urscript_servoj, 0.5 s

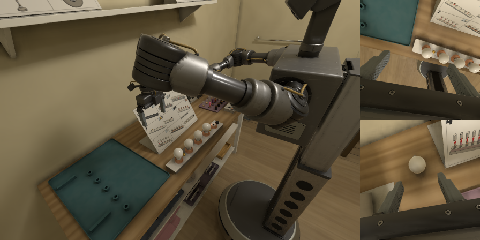R joints 82 24 -102 89 -57 -49 -25, 689 -194 110, 70 -11 -71, -16 -99 -1, 66. L joints 127 42 -120 99 -82 26 141, 522 360 323, 0 0 -100, 0 -100 0, 110. Torso joints 763. Base. Camera 65 755 722, 50 -63 -59, -81 -58 -7
servoj([1.4369, 0.4246, -1.7749, 1.5542, -0.9984, -0.8585, -0.4370]) # right
rq_move(103) # right
servoj([2.2154, 0.7308, -2.0960, 1.7234, -1.4355, 0.4489, 2.4681]) # left
rq_move(0) # left
set_torso([0.763])
set_base([0.000, 0.000, 0.0000])

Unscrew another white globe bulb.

servoj([1.5984, 0.3243, -1.8379, 1.7596, -1.4799, -0.5202, 0.3468]) # right
servoj([2.2065, 0.7336, -2.0959, 1.7318, -1.4277, 0.4396, 2.4771]) # left
set_torso([0.768])
set_base([0.000, 0.000, 0.0002])
